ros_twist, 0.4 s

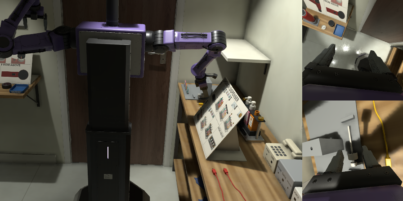R 350 -585 57, 34 -38 -86, -93 -3 -35, 54. L 257 449 453, 41 14 -90, 20 -98 -7, 94. Base. Camera -1521 -147 828, 91 -4 -41, -2 -100 5

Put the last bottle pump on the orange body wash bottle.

right_twist: {linear: {x: 0.023, y: 0.060, z: -0.002}, angular: {x: -0.47, y: 0.45, z: -0.10}}
right_gripper: {position: 0.054}
left_twist: {linear: {x: 0.000, y: 0.000, z: 0.000}, angular: {x: 0.00, y: 0.00, z: 0.00}}
left_gripper: {position: 0.094}
cmd_vel: {linear: {x: 0.000, y: 0.000}, angular: {z: 0.000}}
